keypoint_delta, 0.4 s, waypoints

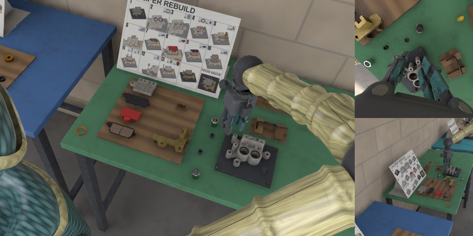R 235 864 666, 0 100 -1, 93 0 37, 35. Base. Camera 971, 5 78 62, 100 -7 0

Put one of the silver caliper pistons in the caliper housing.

R458526544498500531504499474 B500500500
